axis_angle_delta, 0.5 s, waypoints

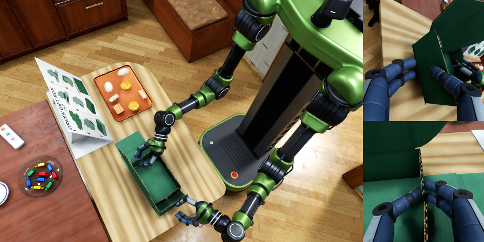R 705 -80 46, 81 4 -58, 5 -100 0, 0, tips 0 -7 142, 12 8 144, -12 8 144. L 669 210 120, 59 -59 -55, -27 -79 55, 23, tips 0 19 145, 12 -21 146, -12 -21 146. Base. Camera 846 356 1319, -29 -36 -88, -85 53 7

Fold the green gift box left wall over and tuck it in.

right position: 0.2 0.1 -1.0; rotation: 0.01 -1.00 0.05 2.4; thumb: 0.0 1.2 -0.6; index: 0.0 -0.9 -0.4; middle: 0.0 -0.9 -0.4
left position: 1.1 -3.9 0.4; rotation: 0.11 -0.58 -0.81 4.4; gripper: 4.4; thumb: 0.0 1.4 0.1; index: 0.0 -0.7 0.0; middle: 0.0 -0.7 0.0
